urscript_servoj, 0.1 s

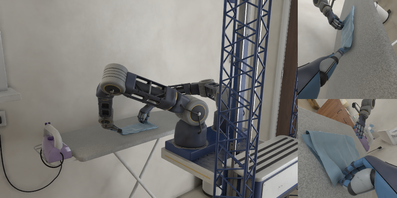R joints 38 92 79 73 -43 57 -81, 774 -41 891, 8 18 -98, -12 98 17, 0, tips 14 36 101, 18 48 103, 4 50 103, -10 49 102. L joints 74 61 52 118 8 3 -110, 655 290 902, 28 10 -96, -62 78 -10, 25, tips 47 -87 62, 22 -120 82, 4 -129 85, -15 -121 82. Torso joints 600. Camera -619 1012 1498, 76 -60 -25, -62 -79 0
servoj([0.6656, 1.6045, 1.3789, 1.2813, -0.7495, 1.0025, -1.4203]) # right
rq_move(254) # right
set_thumb([0.014, 0.036, 0.101]) # right
set_index([0.018, 0.048, 0.103]) # right
set_middle([0.004, 0.050, 0.103]) # right
set_ring([-0.010, 0.049, 0.102]) # right
servoj([1.2835, 1.0712, 0.9109, 2.0523, 0.1424, 0.0600, -1.9266]) # left
rq_move(177) # left
set_thumb([0.047, -0.087, 0.062]) # left
set_index([0.022, -0.120, 0.082]) # left
set_middle([0.004, -0.129, 0.085]) # left
set_ring([-0.015, -0.121, 0.082]) # left
set_torso([0.600])

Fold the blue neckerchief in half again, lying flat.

servoj([0.6635, 1.6044, 1.3776, 1.2835, -0.7496, 0.9986, -1.4177]) # right
rq_move(255) # right
set_thumb([0.014, 0.041, 0.100]) # right
set_index([0.018, 0.044, 0.103]) # right
set_middle([0.004, 0.048, 0.103]) # right
set_ring([-0.010, 0.047, 0.102]) # right
servoj([1.2841, 1.0719, 0.9110, 2.0532, 0.1418, 0.0591, -1.9270]) # left
set_ring([-0.015, -0.122, 0.082]) # left
